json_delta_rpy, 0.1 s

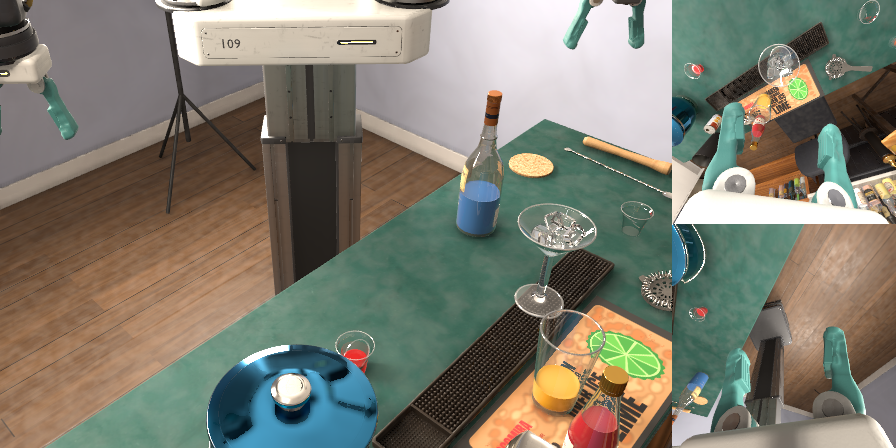R 493 -298 457, 0 0 -100, 0 -100 0, 72. L 309 412 482, 0 0 -100, 0 100 0, 72. Camera 1167 49 824, -80 0 -60, 1 100 -1

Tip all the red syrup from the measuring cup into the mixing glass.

{"right": {"position": {"x": -0.2, "y": 0.0, "z": -0.1}}, "left": {"position": {"x": 0.4, "y": -0.3, "z": 0.2}}}
